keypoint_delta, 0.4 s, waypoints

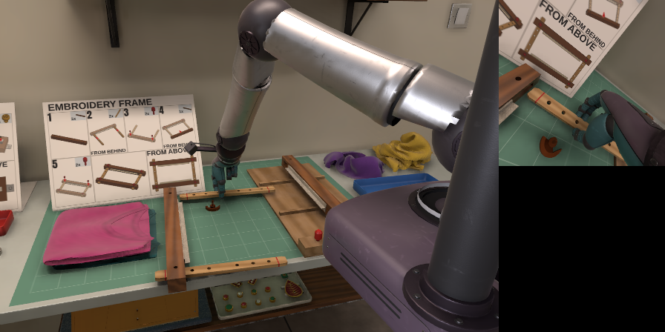R -76 513 983, 0 100 -2, -23 2 97, 19, tips 15 29 124, 24 63 125, 6 63 125, -10 43 56, -22 42 51. Base. Camera 538, 1 40 92, 100 -2 0

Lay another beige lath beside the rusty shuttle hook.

R496501499496501514502500486t502522493i498489496m500489495r500500500l501499501 B500500500
